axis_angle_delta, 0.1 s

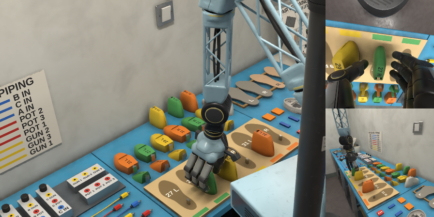R 462 133 75, 13 8 -99, -32 95 3, 63, tips 0 -44 176, 30 42 178, 0 42 178, -30 42 178. Camera -557 700 1067, 78 -33 -53, -44 -89 -9

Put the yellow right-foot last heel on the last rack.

position: 0.1 -0.1 1.9; rotation: -0.03 0.08 -1.00 0.3; gripper: 6.4; thumb: 0.0 0.0 0.0; index: 0.0 0.1 0.0; middle: 0.0 0.1 0.0; ring: 0.0 0.1 0.0
